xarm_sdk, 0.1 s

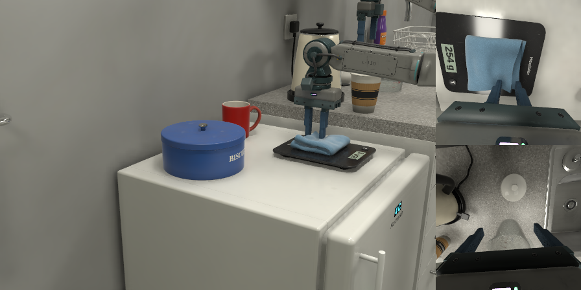R 755 -240 236, 0 0 -100, 0 -100 0, 110. L 680 318 44, 0 0 -100, 100 1 0, 29. Camera 160 1497 425, 55 -78 -31, -82 -58 -1
right.set_servo_cartesian([754.9, -239.9, 235.9, 179.9, 0.1, 0.0])
right.set_gripper_position(850)
left.set_servo_cartesian([679.7, 318.0, 44.1, 179.8, 0.0, 90.3])
left.set_gripper_position(221)

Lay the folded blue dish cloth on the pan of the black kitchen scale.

right.set_servo_cartesian([755.1, -239.7, 235.6, 179.9, 0.1, 0.0])
left.set_servo_cartesian([676.9, 317.4, 43.5, 179.8, 0.0, 90.3])
left.set_gripper_position(144)
